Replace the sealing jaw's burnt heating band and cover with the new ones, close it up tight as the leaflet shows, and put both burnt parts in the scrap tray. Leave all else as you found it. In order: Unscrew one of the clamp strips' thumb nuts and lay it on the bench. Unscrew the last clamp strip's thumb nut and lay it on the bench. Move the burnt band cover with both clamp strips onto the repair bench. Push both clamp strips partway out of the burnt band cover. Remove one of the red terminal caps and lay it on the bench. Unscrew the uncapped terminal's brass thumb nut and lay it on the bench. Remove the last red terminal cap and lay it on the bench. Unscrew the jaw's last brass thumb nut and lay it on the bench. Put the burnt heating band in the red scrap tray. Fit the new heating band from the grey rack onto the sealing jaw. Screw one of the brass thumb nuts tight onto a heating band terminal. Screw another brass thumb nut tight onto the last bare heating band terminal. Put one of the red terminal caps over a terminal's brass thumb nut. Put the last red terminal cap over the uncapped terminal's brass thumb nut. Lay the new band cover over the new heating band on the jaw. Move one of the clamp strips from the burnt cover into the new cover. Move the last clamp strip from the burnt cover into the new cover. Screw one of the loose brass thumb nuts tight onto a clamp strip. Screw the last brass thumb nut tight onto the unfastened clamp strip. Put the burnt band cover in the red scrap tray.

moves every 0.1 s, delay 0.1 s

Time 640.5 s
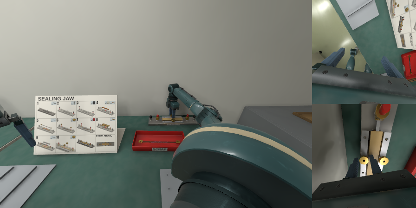C527 R528610413500600500540500408033e557567344 L405557289500600500563500578110e394515215 E449528

R500500500499443500500
R501499501500443501500
R500500500499443501500
R500500500499443500500
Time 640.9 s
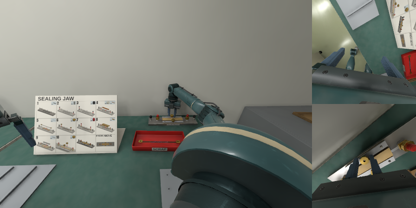C527 R528610413500600500596500473033e558564345 L405557289500600500563500578110e394515215 E449528

R500500500500443500500
R501500500500443500500
R500500500499443500500
R499500500499443501500
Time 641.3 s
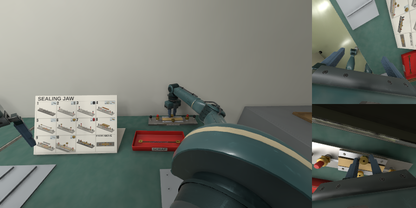C527 R528610413500600500582500557033e559562345 L405557289500600500563500578110e394514215 E449528

R500500500499443500500
R501500500500443500500
R500500500500443500500
R500500500499443500500
